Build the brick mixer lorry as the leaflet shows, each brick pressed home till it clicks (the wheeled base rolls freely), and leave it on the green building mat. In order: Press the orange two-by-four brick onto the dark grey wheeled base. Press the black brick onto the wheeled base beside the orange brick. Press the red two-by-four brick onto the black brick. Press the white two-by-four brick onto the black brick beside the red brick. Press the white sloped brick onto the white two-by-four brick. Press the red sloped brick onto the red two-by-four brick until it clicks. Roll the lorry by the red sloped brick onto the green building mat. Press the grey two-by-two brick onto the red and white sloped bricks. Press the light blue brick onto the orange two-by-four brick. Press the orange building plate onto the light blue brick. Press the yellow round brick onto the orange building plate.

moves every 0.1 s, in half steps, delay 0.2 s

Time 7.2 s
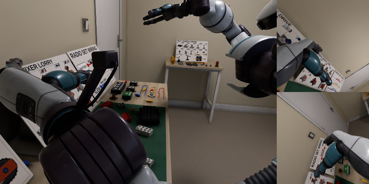C520 R512491501404524483489522597119t521486652i530630654m506630655e655514541 L455526342492499600599510508119t521513652i530370654m506370654e556620276

hold
B496498500
B486494500
B473488500
B461483500
B452479499
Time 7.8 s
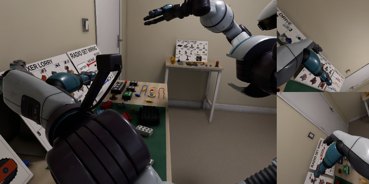C520 R519491505404524484489522597119t521486652i530630654m506630655e661514545 L461527346492499600599510508119t521513652i530370654m506370654e561620279

B447477499
B446476500
B448477500
B454480500
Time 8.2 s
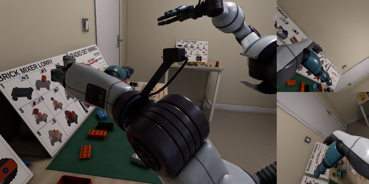C520 R542491518404524484489522597119t521486652i530630654m506630655e682514556 L484526359492499600599510508119t521513652i530370654m506370654e582620291

B463484500
B475489500
B488495500
hold
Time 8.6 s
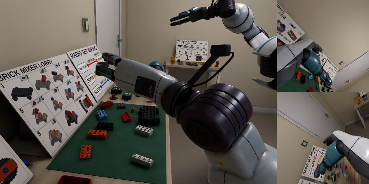C520 R557491527404524483489522597119t521486652i530630654m506630655e699514565 L499525368492499600599511508119t521514652i530370654m506370654e598620300

hold
hold
hold
hold
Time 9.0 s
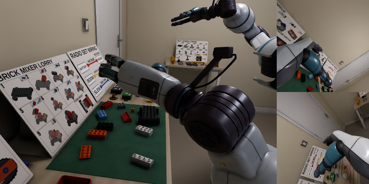C520 R555491525404524483489522597119t521486652i530630654m506630655e699514566 L497526367492499600599510508119t521514652i530370654m506370654e599620300

hold
hold
hold
Li499500500m500503500
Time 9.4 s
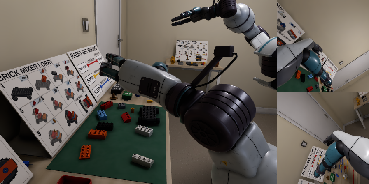C520 R556491526404524484489522597119t521486652i530630654m506630655e699514566 L498526367492499600599510508119t521514652i530370654m506370654e599620300

Li497500500m500524497
Li494500500m501558479
Li493500499m502566450
Lm502544446
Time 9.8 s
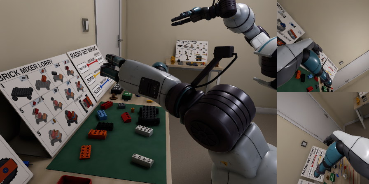C520 R556491526404524484489522597119t521486652i530630654m506630655e699514566 L498526367492499600599510508107t521514652i527370653m506402649e599620300

Lm502516464
hold
Lm500501496
Li499501500
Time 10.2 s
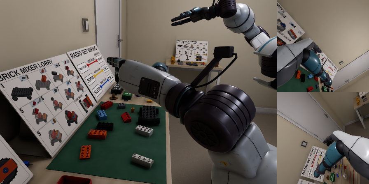C520 R556491526404524484489522597119t521486652i530630654m506630655e699514566 L498526367492499600599510508083t521514652i522374654m509446595e599620300

L487490511496500500500t500496501i500505500
L468478527487500499500t500493501i500507500
L454480543473500495500t500490501i500506499
L447492550459500495500t500490500i500505498
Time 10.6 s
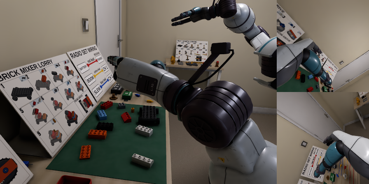C520 R556491526404524484489522597119t521486652i530630654m506630655e699514566 L493524371493506600599510507073t522508653i522383656m508446593e594616300

L446502549452500495500t500495500i500500499
L447508548447500495500t500495500i500501500
L450516545447500495500i500500501
L453524544446500496500i500501500
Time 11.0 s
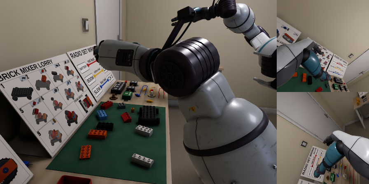C520 R556491526404524484489522597119t521486652i530630654m506630655e699514566 L483525381495536593600509503064t522500653i522386654m508446593e579596297

L456534544445500495500
L460538541445500495500t500499500
L464544537446500496500
L468550535445500498500
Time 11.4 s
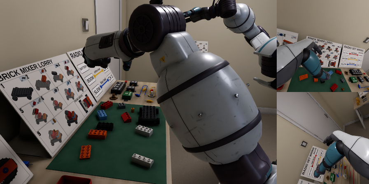C520 R556491526404524484489522597119t521486652i530630654m506630655e699514566 L474534389497570572600506498061t522498653i522387654m508446593e568577299

L474556533445500498500
L477558531447500499500
L479560527447500499500
L481562524446500501500
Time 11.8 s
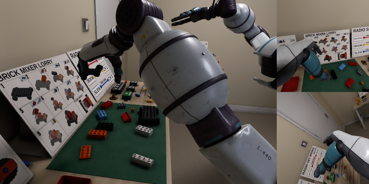C520 R556491526404524484489522597119t521486652i530630654m506630655e699514566 L467549395499594535600503495061t522497653i522387654m508446593e561565306

L487564522446502501500
L488568521446502501500
L491570520448502502500e480470542
L494570518448500502500
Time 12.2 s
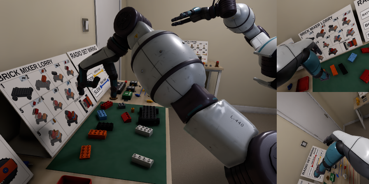C520 R556491526404524484489522597119t521486652i530630654m506630655e699514566 L465562398499600500600501493061t522497653i522387654m508446593e556557315

L494572515451500501500
L496572514455502501500
L497572510465502500500
L499568506478500501500e498514520
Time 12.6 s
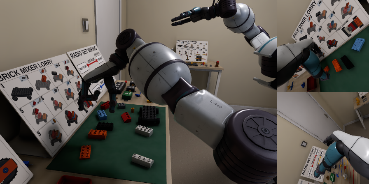C520 R556491526404524484489522597119t521486652i530630654m506630655e699514566 L463577399497593464600500492061t522497653i522387654m508446593e553554324

L499558502490500501500e501516505
L502542501
L502524501
L500512500
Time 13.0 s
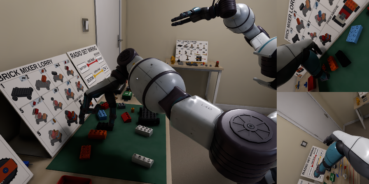C520 R556491526404524484489522597119t521486652i530630654m506630655e699514566 L463589400497589454600499492061t522497653i522387654m508446593e553557327

hold
hold
hold
L500514500t500497500i500504500
L502530501498498499500t500495500i500506500
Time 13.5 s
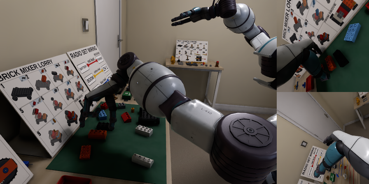C520 R556491526404524484489522597119t521486652i530630654m506630655e699514566 L463591400497589455600500492061t522497653i522387654m508446593e553558327

L503534499t500495500i500506500
L501528498t500495500i500506500
L501522498t500495500i500506500
L500516500t500495500i500506500
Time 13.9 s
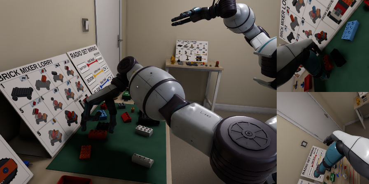C520 R556491526404524484489522597119t521486652i530630654m506630655e699514566 L463597400497589454600499493052t522492653i522394654m508446593e554562327

Lt500495500i500505500
Lt500495500i500505500
L500500500t500496500i500505500
Lt500496500i500505500
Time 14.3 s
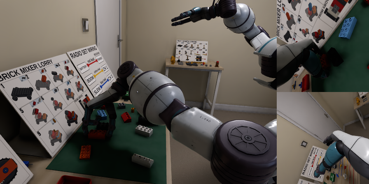C520 R556491526404524484489522597119t521486652i530630654m506630655e699514566 L463599400497589454600499493043t522487653i522400654m508446593e554563327

Lt500501500i499500500
L500498500t500489499i501511499m500500498
L500494500t501476497i503523496m500501496
L500484500t502466494i505532493
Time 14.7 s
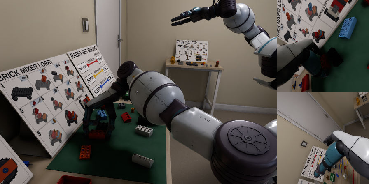C520 R556491526404524484489522597119t521486652i530630654m506630655e699514566 L463599400497589454600499493039t522484653i521404654m508446593e554563327

L502470501500504500500m501500496
L509458505500518500500t503466493i505533492m501500496e500478479
L517454507500532500500i504533492m500500496e505476459
L522460506501546498500m500500496e511486446
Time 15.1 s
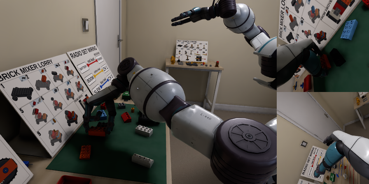C520 R556491526404524483489522597119t521486652i530630654m506630655e699514566 L464593400495589454599499487036t521482653i522405654m509446587e554560325

L527470509501554498500e517494436
L531476511501558498500m500500496e520498435
L532482512501560498500e523502437
L534486513503560499500m500499497e523504441
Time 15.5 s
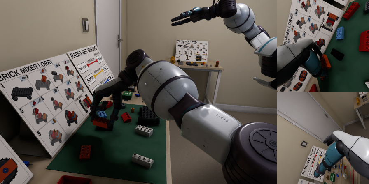C520 R556491526404524483489522597119t521486652i530630654m506630655e699514566 L470585403476588460584499446036t522482653i521405654m509446582e557558313

L534490513504560498500
L534494513502560497500
L534496513501560498500m500499498
L534498513501560498500
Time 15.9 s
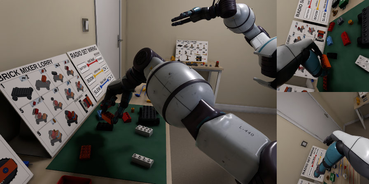C520 R556491526404524483489522597119t521486652i530630654m506630655e699514566 L476583406463589473556499417036t522482653i521405654m509445580e561559301

L534498513502560497500
L533500515502560497500
L531502514502560497500e508504486
L531502514502560497500
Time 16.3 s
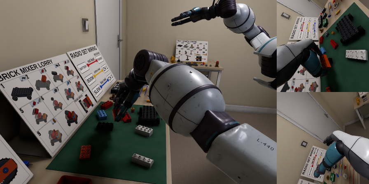C520 R556491526404524483489522597119t521486652i530630654m506630655e699514566 L483583410455589492514499401037t522482653i521405654m509445578e564560295

L530500513501560498500
L530502513501560498500
L530502515502560497500
L530502515500560496500
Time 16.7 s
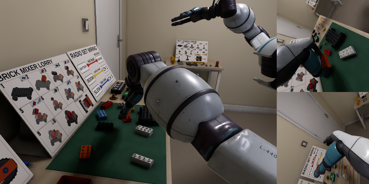C520 R556491526404524484489522597119t521486652i530630654m506630655e699514566 L491582414457589516464499407037t522482653i521405654m509445578e565562296

L529502514499560497500
L528502516499560497500e479496543
L528502516499560497500
L529500517498560499500
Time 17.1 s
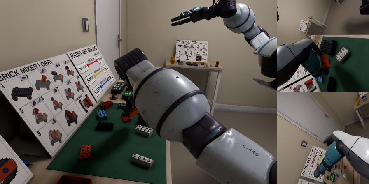C520 R556491526404524484489522597119t521486652i530630654m506630655e699514566 L498582418469589533427500432037t522482653i521405654m509445578e562564303

L529502517498560499500
L527502518498560499500
L528502519498558499500e475474559
L527502521497554498500e478458550
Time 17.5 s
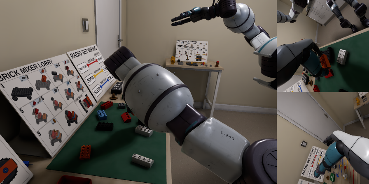C520 R556491526404524484489522597119t521486652i530630654m506630655e699514566 L505583422486589544404500470037t522482653i521405654m509445578e557563315

L530502520497550498500e478444541
L532510521498538499500e485452526
L529516517498526499500e492464514
L519522511498514499500e496480507
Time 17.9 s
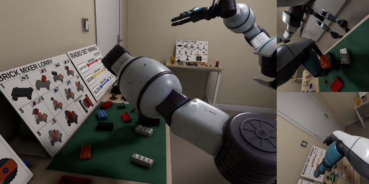C520 R556491526404524484489522597119t521486652i530630654m506630655e699514566 L513584426502589546400501503037t522482653i521405654m509445578e553553323

L509522505e498490499
L502516501t501466493e499496497
L500506500
L500502500
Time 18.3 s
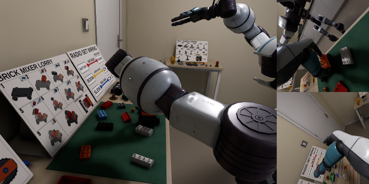C520 R556491526404524484489522597119t521486652i530630654m506630655e699514566 L514588427504589545400501507037t521482653i521405654m509445578e552551324

hold
hold
hold
L500504500
L502506501500498500500
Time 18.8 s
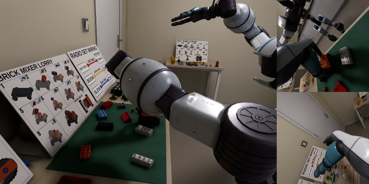C520 R556491526404524484489522597119t521486652i530630654m506630655e699514566 L514588427504589545400501507037t521482653i521405654m509445578e553551324

L502506501
L500506500
L500506500
L500506500
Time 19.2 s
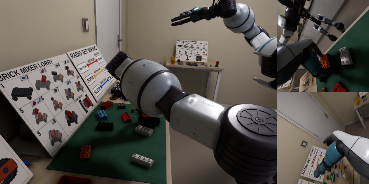C520 R556491526404524483489522597119t521486652i530630654m506630655e699514566 L515590427503589545400501506037t521482653i521405654m509445578e553552323

L500506500
L500508500
L500512500
L500514500
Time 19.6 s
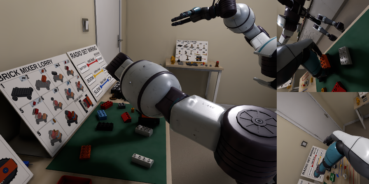C520 R556491526404524484489522597119t521486652i530630654m506630655e699514566 L515590427503589545400501506037t520482653i521405654m509445578e553552323

Lt504466493
hold
hold
L499520502
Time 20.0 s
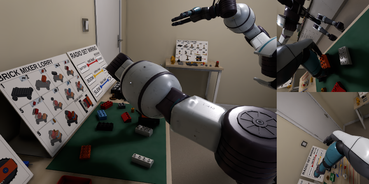C520 R556491526404524484489522597119t521486652i530630654m506630655e699514566 L515590427503589545400501505037t520482653i521405654m509445578e553553323

L499526502
L499530502
L499530502
L499522502
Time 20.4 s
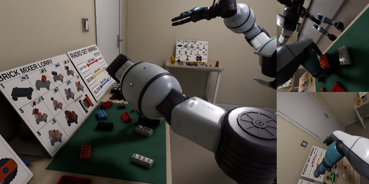C520 R556491526404524484489522597119t521486652i530630654m506630655e699514566 L515592427503589545400501505037t518482653i521405654m509445578e553554323

hold
hold
hold
hold
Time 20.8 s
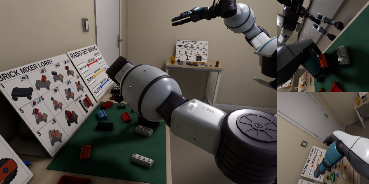C520 R556491526404524484489522597119t521486652i530630654m506630655e699514566 L515593428503589546400501505037t518482653i521405654m509445578e553555323

L500512500t504474496i504525495
L500506500t501491499i501509499e499492497
L500504500500502500500t500501500i500499500e498492499
L500500500e499498502
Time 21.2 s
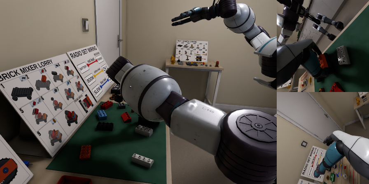C520 R556491526404524484489522597119t521486652i530630654m506630655e699514566 L515593427503589545400501506038t518483653i521404654m509445578e553554323

L500500500495500501500
L501500503487498502500t500501500i501500500
L501498505480498502500t500502500i500498500
L500494507471496502500t501506500i500493500m500501504
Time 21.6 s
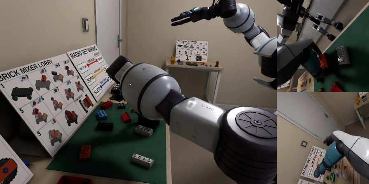C520 R556491526404524484489522597119t521486652i530630654m506630655e699514566 L515593427502592540400500505041t518485653i521402654m509445578e553552324

L499482509464496502500t502505500i500492500m500501507e486438547
L501468510460496502500t502502500i500496500m500500507e485408556
L501460510459494504500t502500500m500500508e489412563
L501464510464494502500i500501500m500500507e492430560
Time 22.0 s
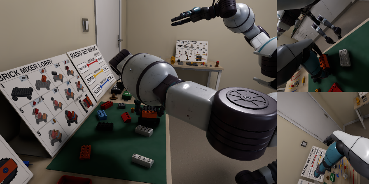C520 R556491526404524484489522597119t521486652i530630654m506630655e699514566 L515588428500599514400500502048t520489653i521395654m509445585e550539334

L499480506478498501500t501499500m500500506e497454540
L499494502
hold
hold
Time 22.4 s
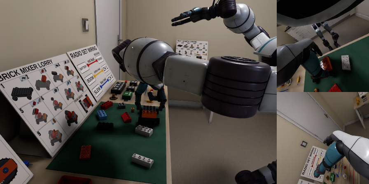C520 R556491526404524484489522597119t521486652i530630654m506630655e699514566 L515585429499600500400499501047t521488653i521396654m509446592e549529343

Lt500498500i500503500
Lt500494500i500506500
Lt500491500i500509500
Lt500490500i500510500
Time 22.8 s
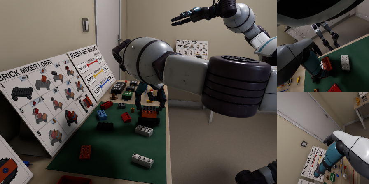C520 R556491526404524484489522597119t521486652i530630654m506630655e699514566 L515585429499600501400499501041t521485653i521400654m509446593e549529343

Lt500496500i500505500
Lt500497500i500504500
Lt500497500i500502500
hold
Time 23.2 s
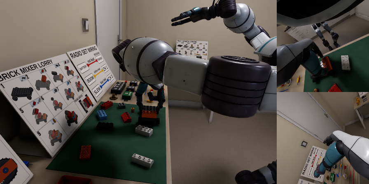C520 R556491526404524484489522597119t521486652i530630654m506630655e699514566 L515585429499600501400499501031t521478653i522408654m509446593e549529343

Lt501496500i501505500m500500499
Lt501500500i500501500m499500500
L500500500500498500500t500497500i500502500
L500500500500494500500t500501500i500498500m500500501
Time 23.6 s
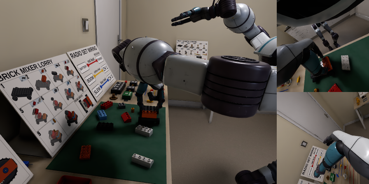C520 R556491526404524484489522597119t521486652i530630654m506630655e699514566 L515585429499600501400499501026t522475653i522411654m508446592e549529343

L500500500500490500500t500501500
L500502500500492500500t500501500
hold
L500504500
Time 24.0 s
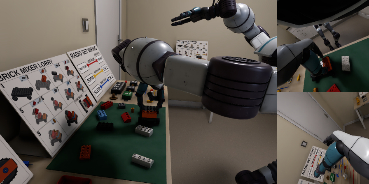C520 R556491526404524483489522597119t521486652i530630654m506630655e699514566 L515585429499600500400499495027t521475653i522410654m509446593e549529341

L498506499
L498510499
L500512500
L500514500
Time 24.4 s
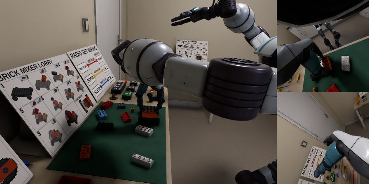C520 R556491526404524484489522597119t521486652i530630654m506630655e699514566 L515587429499600500400499495027t521475653i522410654m509446593e549530341

L500516500i499500500
L500520500
L498526499t501498500i499500500
L498528499t502493500i500505500m500500499e499506502
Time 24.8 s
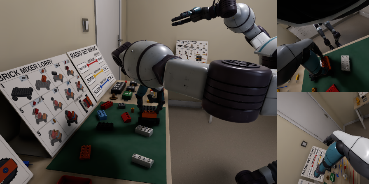C520 R556491526404524484489522597119t521486652i530630654m506630655e699514566 L515588429498600501400498495030t520477653i522407654m509446593e549532341

L497532501t502492500i501507500m500500496
L497532501
Lt502492499m500500496
hold
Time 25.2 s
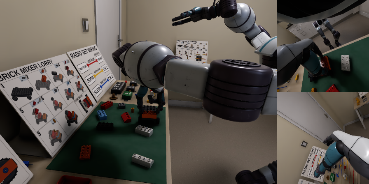C520 R557491526404524484489522597119t521486652i530630654m506630655e699514566 L515588429498600501400498495030t520477653i522408654m509446590e549531341

Lm500500498
L496528500t502494500i501504500
L498520499t500498500i500502500m500500501
L498512499t500501500i500499500m500500501
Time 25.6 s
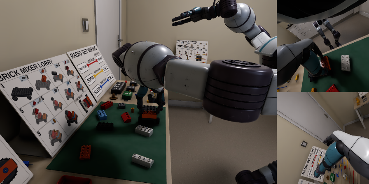C520 R557491526404524484489522597119t521486652i530630654m506630655e699514566 L515588429498600501400498495030t520477653i522408654m509445587e549531341

L498502499500502500500
L500490500t500501500i500499500
L500474500500500500500t500502500i500499500
L494462499500496500500t500504500i500497500e502478497
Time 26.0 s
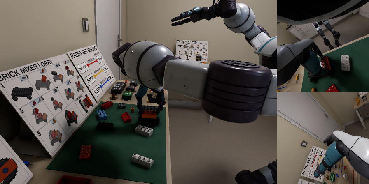C520 R556491526404524483489522597119t521486652i530630654m506630655e699514566 L515587429499600501400499496032t519478653i522406654m509445588e549531341

L474466489504482500500t501506500i500494500m500500503e502482485
L453478482511466502500m500500504e502498469
L444490477515454502500t502503500e505506452
L446500478517448503500m500500502e508512440
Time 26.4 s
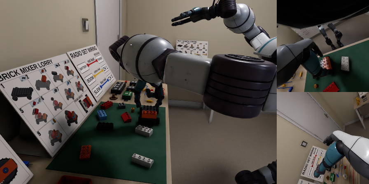C520 R556491526404524483489522597119t521486652i530630654m506630655e699514566 L508580427497600505402498478040t520484653i522401654m509446591e549528338

L446502478518446506500e510514432
L447502480518446508500e516516426
L447500480516444512500e516512426
L449500480516444512500e518508425
